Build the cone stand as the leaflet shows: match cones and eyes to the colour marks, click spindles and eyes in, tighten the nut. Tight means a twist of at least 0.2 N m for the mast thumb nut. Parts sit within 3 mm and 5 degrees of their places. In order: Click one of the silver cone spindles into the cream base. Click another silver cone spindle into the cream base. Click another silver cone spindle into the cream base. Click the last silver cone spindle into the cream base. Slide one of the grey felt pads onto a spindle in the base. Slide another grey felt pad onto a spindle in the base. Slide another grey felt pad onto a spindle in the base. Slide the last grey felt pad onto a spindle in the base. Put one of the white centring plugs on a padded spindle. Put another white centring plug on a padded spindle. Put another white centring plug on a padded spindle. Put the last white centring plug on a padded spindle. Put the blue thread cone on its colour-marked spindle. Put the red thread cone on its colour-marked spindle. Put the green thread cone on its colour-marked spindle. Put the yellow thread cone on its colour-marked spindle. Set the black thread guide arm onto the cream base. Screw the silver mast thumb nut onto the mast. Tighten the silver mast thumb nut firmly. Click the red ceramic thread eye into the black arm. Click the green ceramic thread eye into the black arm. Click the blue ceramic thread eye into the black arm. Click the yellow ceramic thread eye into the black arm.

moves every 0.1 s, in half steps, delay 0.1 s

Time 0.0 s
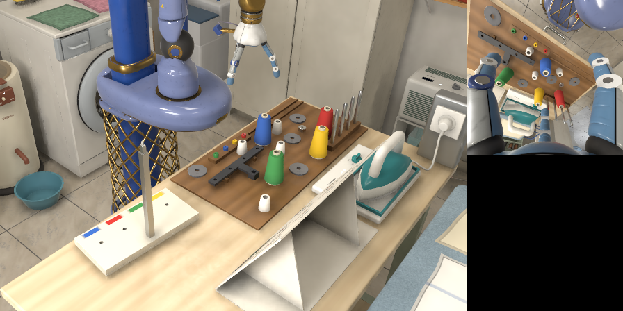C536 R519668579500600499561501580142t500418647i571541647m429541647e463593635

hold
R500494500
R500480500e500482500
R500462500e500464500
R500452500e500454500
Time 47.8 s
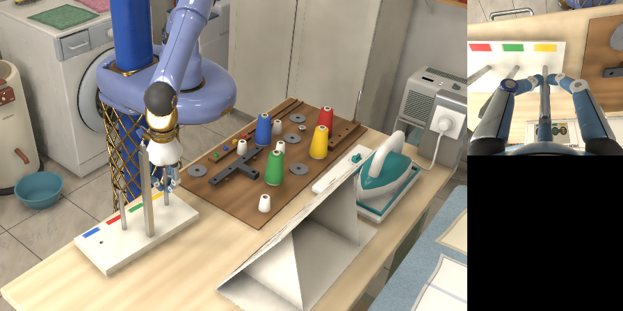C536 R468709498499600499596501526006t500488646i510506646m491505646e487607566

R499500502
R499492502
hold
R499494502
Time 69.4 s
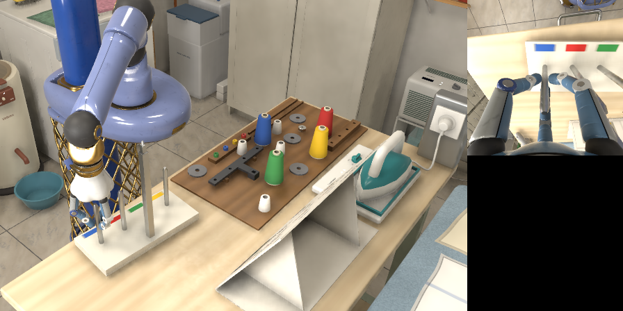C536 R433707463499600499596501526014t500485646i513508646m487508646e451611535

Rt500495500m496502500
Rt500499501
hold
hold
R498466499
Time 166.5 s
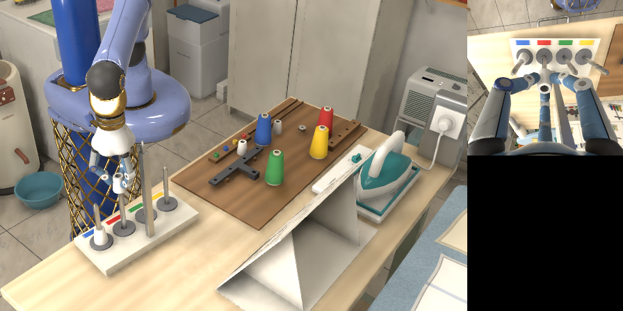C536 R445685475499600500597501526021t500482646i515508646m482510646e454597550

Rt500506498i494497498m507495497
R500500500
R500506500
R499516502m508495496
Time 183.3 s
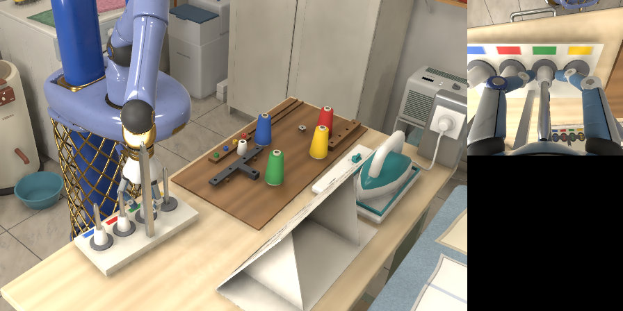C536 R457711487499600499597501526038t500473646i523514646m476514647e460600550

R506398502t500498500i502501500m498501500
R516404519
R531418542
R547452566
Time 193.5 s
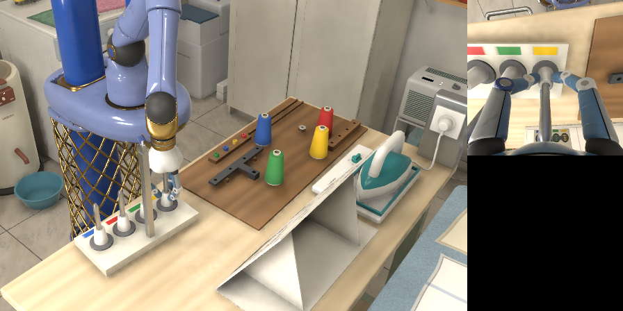C536 R468714498499600499597501526023t500482646i518510646m483509647e465596557

Rt500493500i505503500m495503500
Rt500493500i505503500m495503500
Rt500494500
Ri502501500
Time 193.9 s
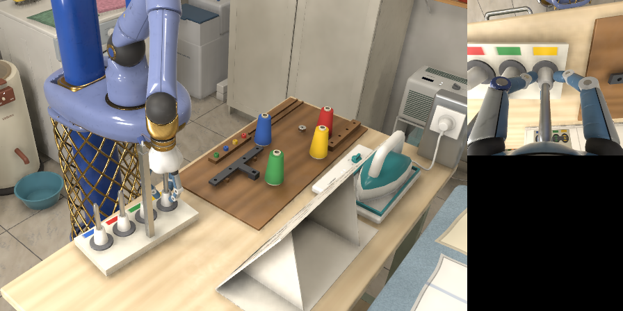C536 R468714498499600499597501526033t500476646i522513646m479512647e465597557

Rm499501500
hold
hold
R512476520t500494500i505503500m495503500
R526454543t500491500i508504500m492505500
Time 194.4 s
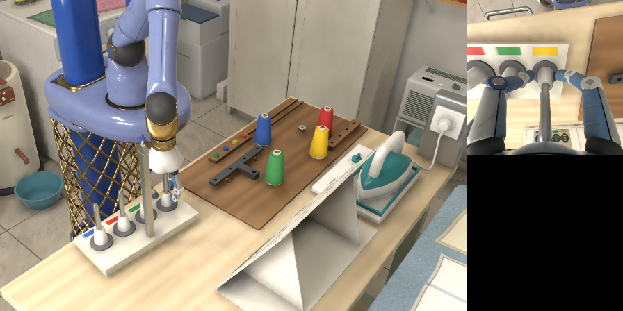C536 R468714498499600499597501526038t500473646i523514646m477513647e465597557

R539456571
R545472587t500495500
R550478595
R551480600
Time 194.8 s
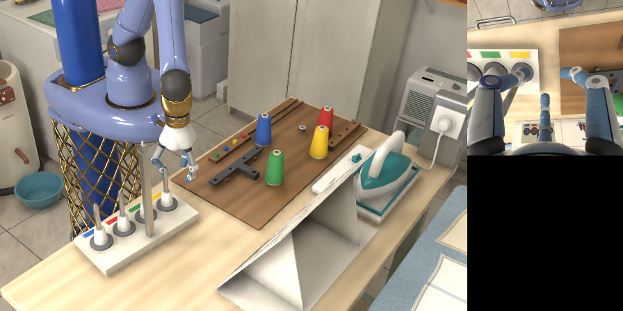C536 R477706514499600498597501526055t500464646i531518646m469518647e463589569

R553480599
R559480596
R565480590
R572480591e495490545
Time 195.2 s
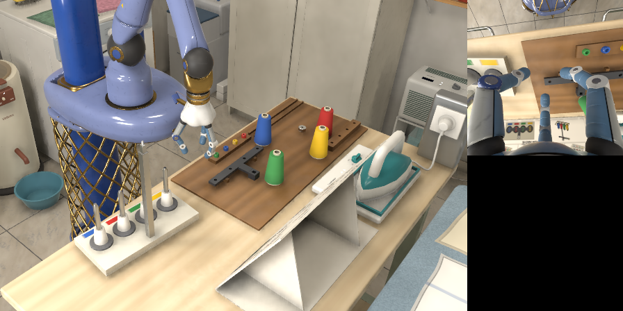C536 R489702534499600498597502526056t500464646i531518646m469518647e459584583

R576480586e503494540
R578480580
R581480577
R582480575
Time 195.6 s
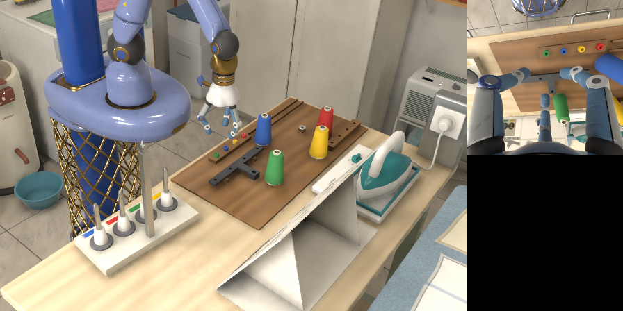C536 R505698552498600498597502526056t500464646i531518646m469518647e459582591

R585480574
R585480574
R584478576
R579482577
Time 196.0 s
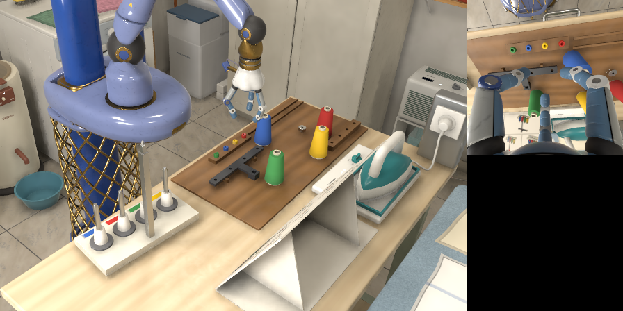C536 R522693567498600499597502526056t500464646i531518646m469518647e463584596

R564502562
R547522544
R524520520
hold
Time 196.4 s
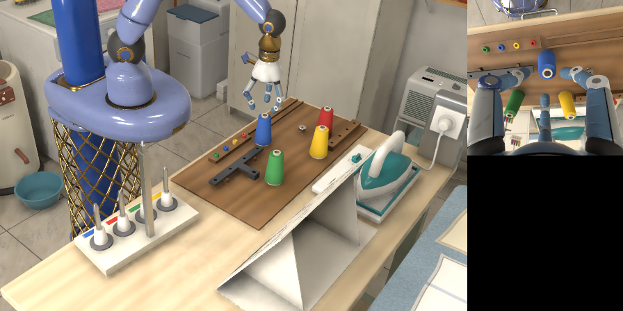C536 R534695579498600499597502526056t500464646i531518646m469518647e470587600

R500500500
hold
R500504500
R499520497e510506506
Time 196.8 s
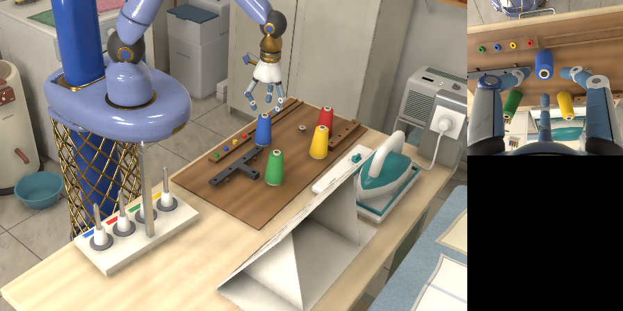C536 R535695579499600499597501526056t500464646i531518646m469518647e471587600

R497536497
R498548499
R499552497
R500542500
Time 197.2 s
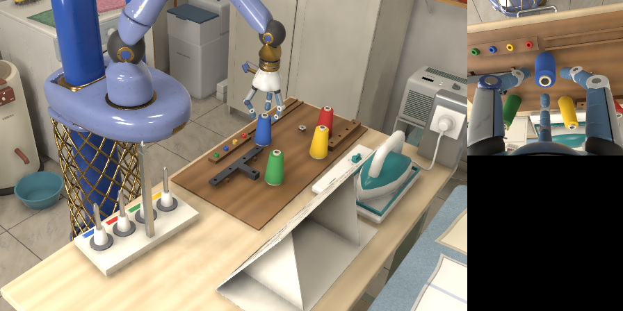C536 R535703579499600499597501526056t500464646i531518646m469518647e475590601

R500528500
hold
R500504500
hold
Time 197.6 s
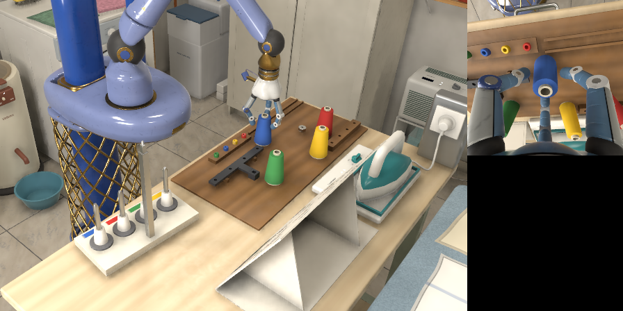C536 R535708579499600499597501526056t500464646i531518646m469518647e479592601

Rt500505500i496498500m504497500
hold
Rm504497500
Rt500504500i496498500m505498500
Rt500504500i496498500m505498500
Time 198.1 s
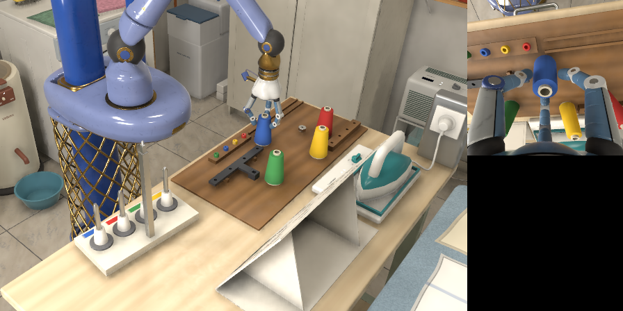C536 R535708579499600499597501526048t500468646i528516646m472516647e479592601

Rt500504500i496498500m505498500
Rt500504500i496498500m504497500
Rt500504500i496498500m504497500
Rt500499500i499500500m501499500
Rt500504498i495497498m506496497
Rt500508497i490494496m512493495
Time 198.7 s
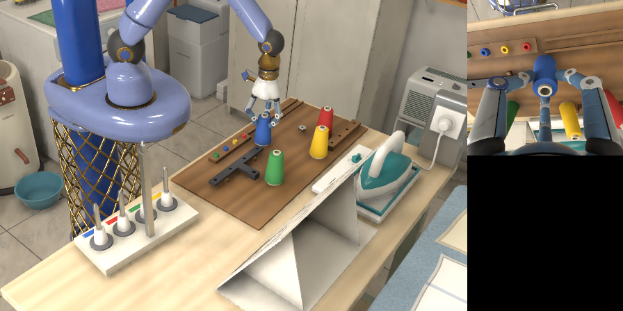C536 R535708579499600499597501526038t500473647i524514647m477513647e479592601

Rt500511496i486492494m515492493
R500498500
R500494500
R500490500t500506498i491496496m509495496
R500486500
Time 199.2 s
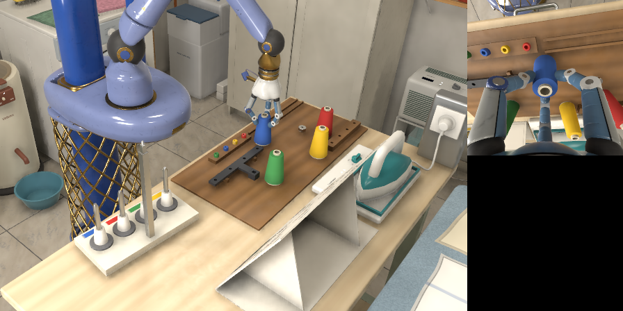C536 R535708579499600499597501526035t500474646i523513646m478512646e478592601

R501480498
R503470499
R500472500
hold
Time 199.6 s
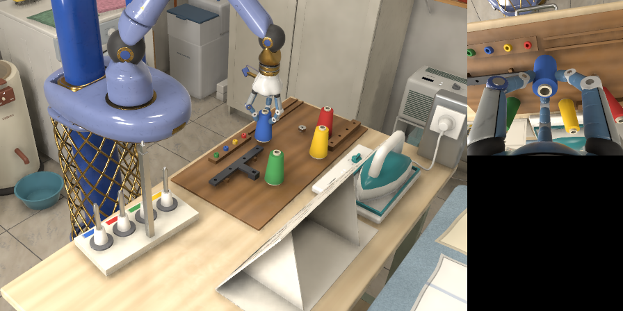C536 R535704579499600499597501526036t500474646i523513646m478512646e476590601

R500496500t500508497i489494496m512494495
Rt500509496i488493495m513493494
Rt500510497i487493495m514493494
R491488494
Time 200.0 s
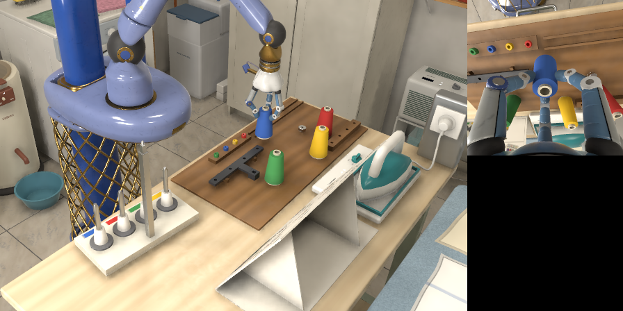C536 R535702579499600499597501526035t500474646i523513646m478512646e475590601

R478464480
R457452462
R437458441
R427468430
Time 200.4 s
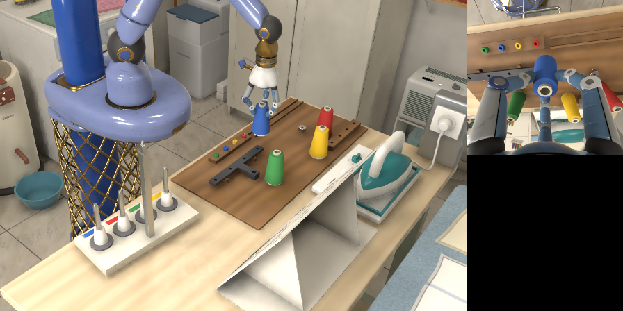C536 R530696575499600499597501526035t500475646i523513646m479513646e470586599

R425472427
R425472427
R424472425
R424472427
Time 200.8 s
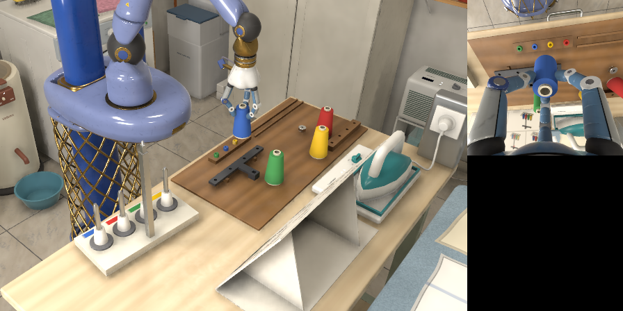C536 R515690560500600499597501526035t500475646i523513646m479513646e458582594

R424470427
R423470429
R419470427
R421472428
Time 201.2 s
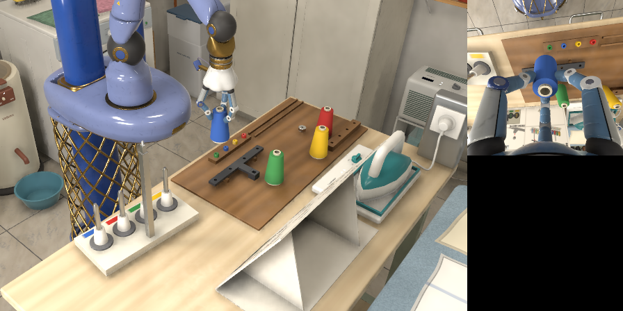C536 R499684545500600499597501526035t500475646i523513646m479513646e448579591

R420470430
R422470430
R422470426
R422472424
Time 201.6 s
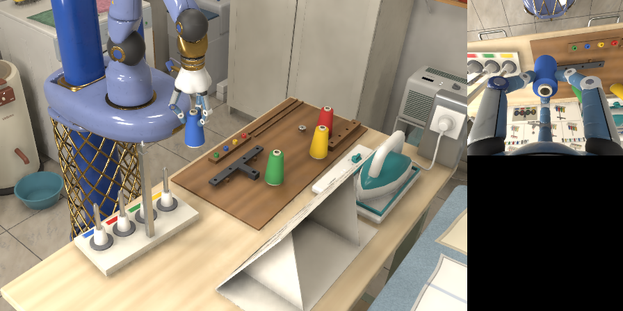C536 R482678530500600499597501526035t500475646i523513646m479513646e442578590

R423472422
R428474422e525508475
R427474419
R429478418
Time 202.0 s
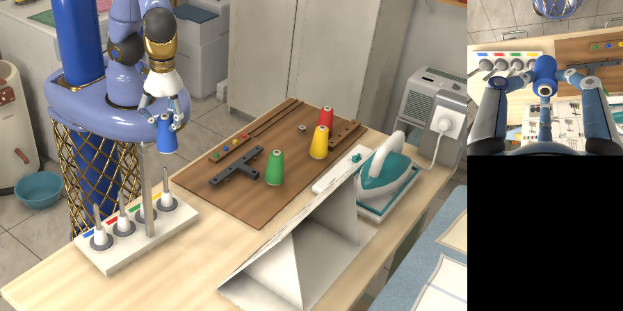C536 R466672514500600500597500526035t500475646i523513646m479513646e444579585

R430480416
R437486415t500509496i486494494
R442490413
R449496411
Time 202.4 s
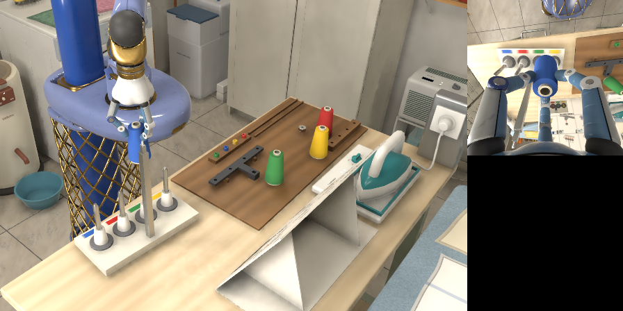C536 R451668497499600500597501526035t500475646i523513646m479513646e451584573

R451498405
R453500402e506554408
R450502403e494560407
R454512415e486558417
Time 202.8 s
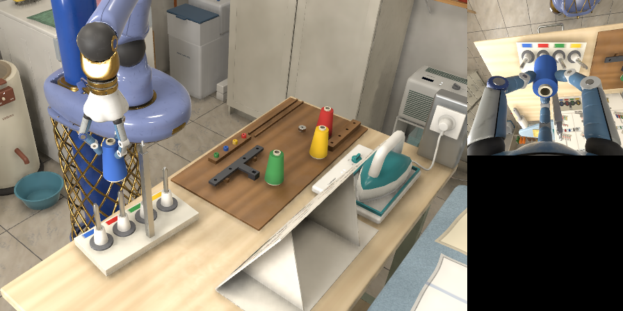C536 R441667477499600500597501526035t500475646i523513646m478513646e454593555

R465528437
R481530462
R493516484
hold
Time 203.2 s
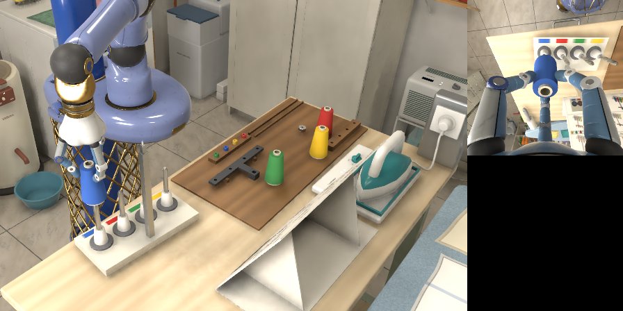C536 R433672463499600500597501526035t500475646i523513646m478513646e451604541

hold
hold
R502506501
R501514503
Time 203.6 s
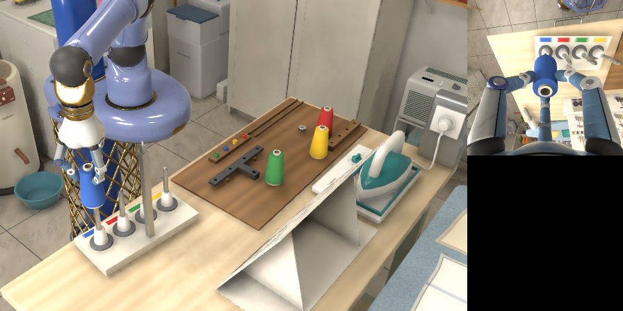C536 R433672463499600499597501526035t500475646i523513646m478513646e451604541

R501522503
R502530501
R502550501
R500568500
